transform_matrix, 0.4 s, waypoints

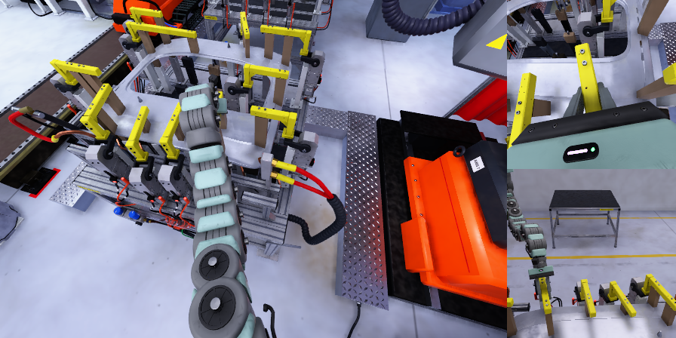R 906 152 1315, 60 -1 -80, -1 -100 0, 30. Base. Head 0 60. Camera 286 0 1901, 50 0 -87, 0 -100 0
matrix: 0.800 -0.011 0.599 0.906 -0.009 -1.000 -0.007 0.152 0.599 0.000 -0.800 1.315; gripper: 0.030
base: 0.000 0.000 0.000
head: -0.001 1.050

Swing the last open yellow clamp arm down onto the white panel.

matrix: 0.815 -0.011 0.579 0.912 -0.009 -1.000 -0.006 0.152 0.579 0.000 -0.815 1.304; gripper: 0.000
